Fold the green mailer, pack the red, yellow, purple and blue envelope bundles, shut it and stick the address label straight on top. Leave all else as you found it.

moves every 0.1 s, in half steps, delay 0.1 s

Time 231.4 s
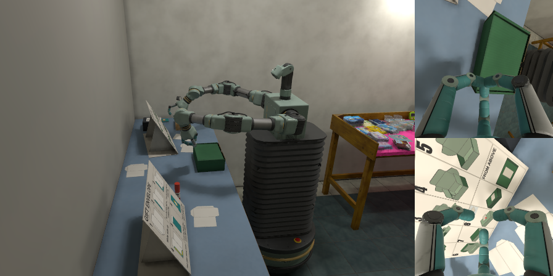C523 R439684767434575493575566509037t500474633i522513633m477513633e539641806 L480688657522589541550454573000t500507633i505497634m495498633e534635606

B506466501
B507456501
B509447500
B510441500
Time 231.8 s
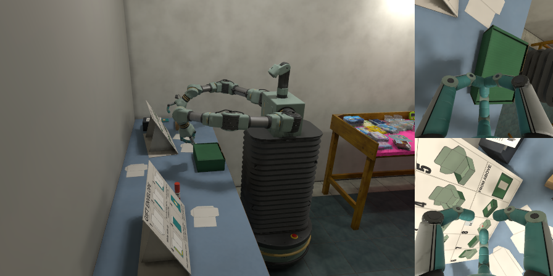C523 R435684778434575493575566509037t500474633i522513633m477513633e535641818 L476688668522588541550454573000t500507633i505497634m495498633e530635618

B510438501
B510438501
B510440501
B509444500
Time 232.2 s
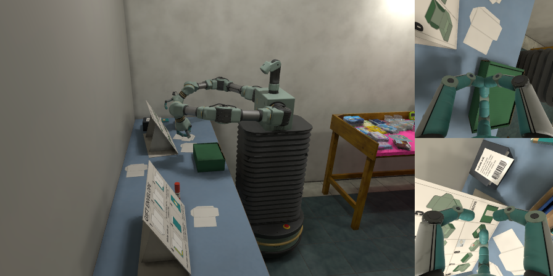C523 R427684803434575493575566509037t500474633i522513633m477513633e527641843 L469688693522589541550454573000t500507633i505497634m495498633e523635642

B508451500
B507461500
B505473501
B502485500
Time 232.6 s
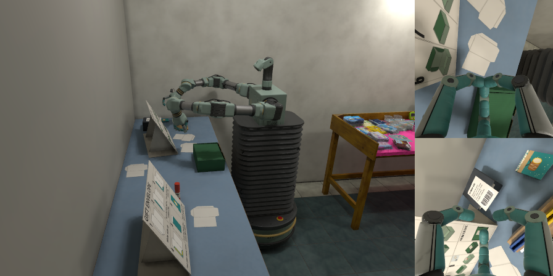C523 R421684823434575492575566509037t500474633i522513633m477513633e521641863 L462688714522589541550454573000t500507633i505497634m495498633e516635662

hold
hold
hold
hold
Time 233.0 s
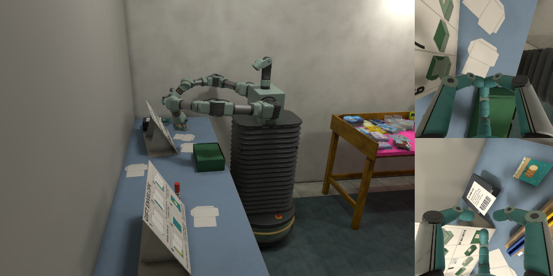C523 R420684826434575493574566509037t500474633i522513633m477513633e520641866 L462688716521589541550454573000t500507633i505497634m495498633e516635665

hold
hold
hold
hold
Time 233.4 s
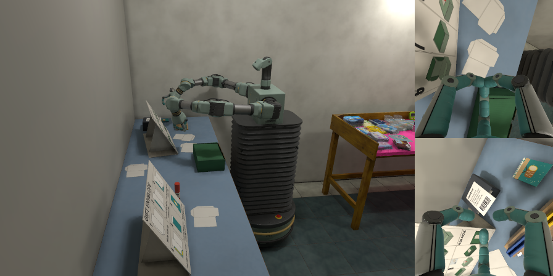C523 R420684827434575493575566509037t500474633i522513633m477513633e520641866 L461688717522589541550454573000t500507633i505497634m495498633e515635666

R496528493498500505500
R487564489500500512500 L504498500
R481594485499498514500
R477596483500498516500
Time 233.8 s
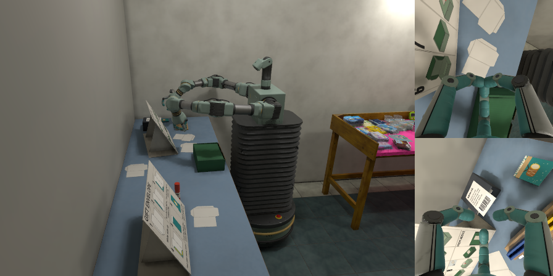C523 R419688826433573492573568509037t500474633i522513633m477513633e520644866 L462688716521589541550454573000t500507633i505497634m495498633e515635666

R478588485498498513500
R479578486499500510500
R475560491
R469542494
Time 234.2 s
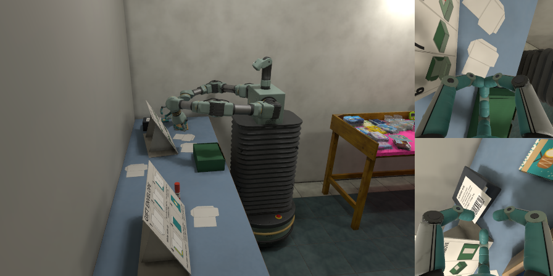C523 R414705823427568491568573509037t500474633i522513633m477513633e518654864 L462688717522589541550454573000t500507633i505497634m495498633e515635666

R462522493
R462510493
R472502495
R486498496
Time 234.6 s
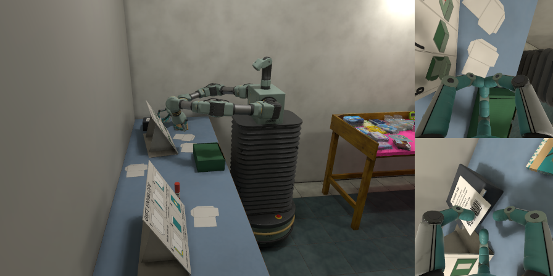C523 R408711822427567491567574509037t500474633i522513633m477513633e514658859 L462688717521589541550454573000t500507633i505497634m495498633e515635666

hold
Rt500505500i496498500m504498500
R504494498
Rt500501500i499499500m501499500
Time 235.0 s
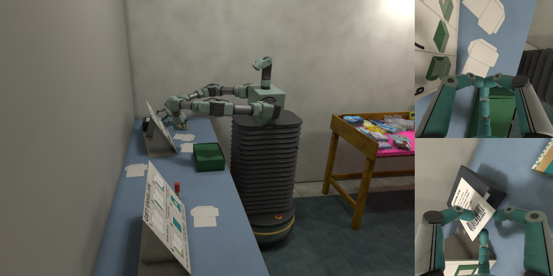C523 R406711822427567491567574509035t500475633i522513633m478513633e513658857 L462688717521589541550454573000t500507633i505497634m495498633e515635666

R504494498t500502498i497498498m503498498
Rt500501500i499499500m502499500
Rt500500499i498499499m502499499
Rt500502499i495497498m505497498
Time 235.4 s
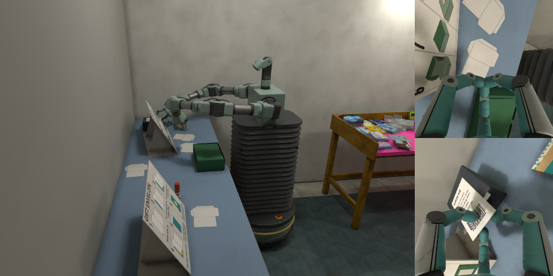C523 R406711822427567491567574509027t500478632i518510632m482511632e513658857 L462688717521589541550454573000t500507633i505497634m495498633e515635666

Rt500501500i499499500m501499500
Rt500503500i497499499m503498499
R503494496t500504501i498499502m502499502
Rt500501501i500500501m500500501
Rt500501500i498499500m502499500
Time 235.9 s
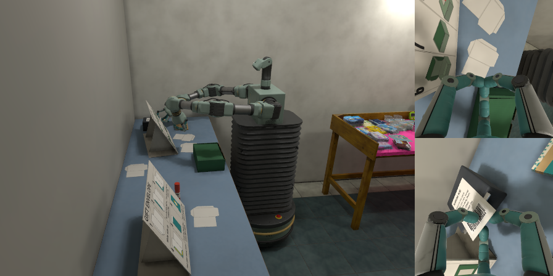C523 R406710822427567491567574509019t500482632i515509632m485509632e513658857 L462688717522589541550454573000t500507633i505497634m495498633e515635666

Rt500503498i495497497m505497497
Rt500504498
Rt500500501i500500501m500500501
R504496498t500501500i499500500m501499500
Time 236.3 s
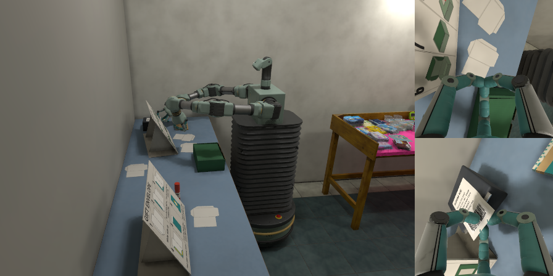C523 R406710822427567491567574509013t500484631i511507630m488507630e512658857 L462688717522589541550454573000t500507633i505497634m495498633e515635666

R504494498t500502499i498499499m502499499
Rt500503499m503498499
R502492499i498498499
R502494499
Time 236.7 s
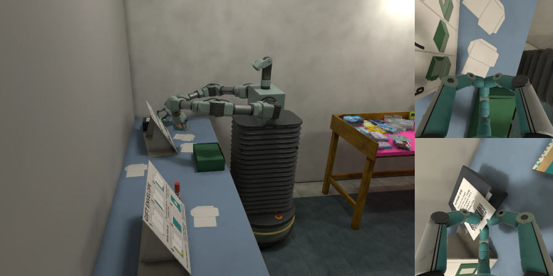C523 R406710822427567491567574509011t500485631i511506630m489507631e513658857 L462688717522589541550454573000t500507633i505497634m495498633e515635666

Rt500503499i498498499m502499499
Rm502499499
hold
hold
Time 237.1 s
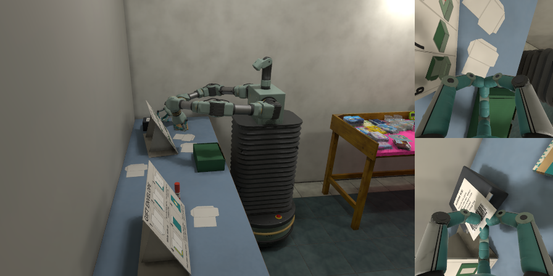C523 R406709822426567491567574509009t500485631i510506630m490506631e512658857 L462688717521589541550454573000t500507633i505497634m495498633e515635666

R505476497
R508452498e496472500
R514422497i498499499m502498499
R524404498t500502500i497499499m502498499
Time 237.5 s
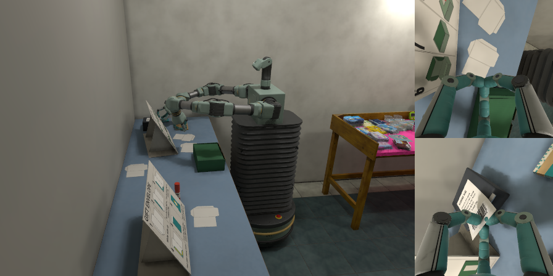C523 R406705822427567491567574509007t500487631i510505630m491506630e513656857 L461688717522589541550454573000t500507633i505497634m495498633e515635666

R538394498i497499499
R553396496t500502500m502499500
R576408493t500502500i498499500
R601422488m502499499
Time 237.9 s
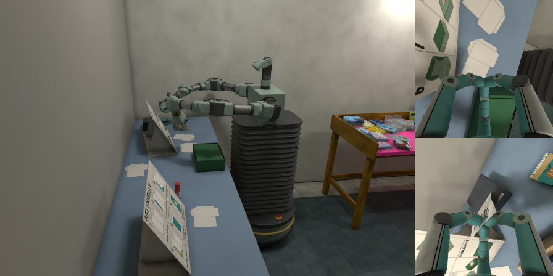C523 R412689822426567491567574509003t500489631i507504630m493504630e516647862 L462688717521589541550454573000t500507633i505497634m495498633e515635666

R622442477t500502499i497499499m503499499
R630458463t500502499i497498498m503498499e549478544
R622474440e530482525
R607484417t500503499e503480501
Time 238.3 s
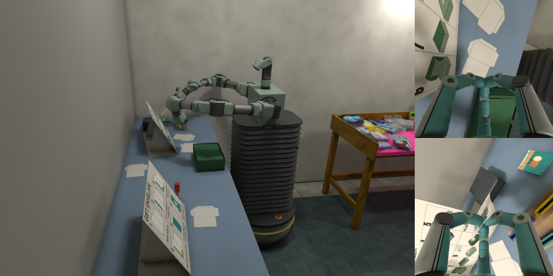C523 R432679818426567491566574509002t500490631i507503630m493504631e525642872 L462688717522589541550454573000t500507633i505497634m495498633e515635666

R587494389e471480472
R574502368
R564508358500498500500i496499498m503498498
R563510356
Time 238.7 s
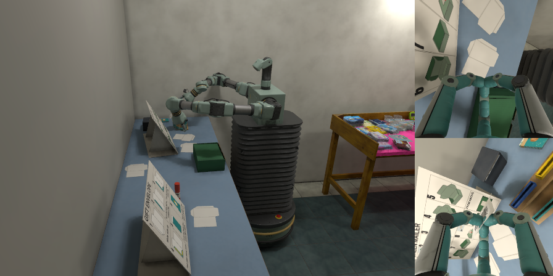C523 R447679799426567491567574509001t500490631i507503630m493504631e523638869 L462688717522589541550454573000t500507633i505497634m495498633e515636666

R563510356500498500500
R566510357
R566508357501498497500e424468368
R566508357e433450357
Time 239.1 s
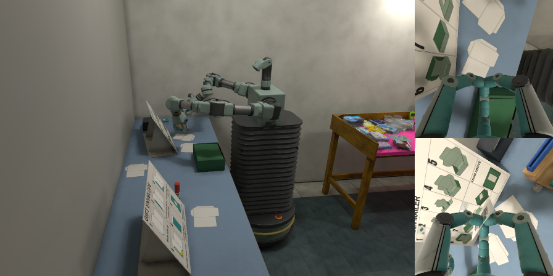C523 R458681775426567491566574509001t500490631i507504631m493504631e510635853 L462688717522589541550454573000t500507633i505497634m495498633e515636666

R566508357500498500500e444442344
R568510358e457442334
R565508364e474440332
R559504379e492436343
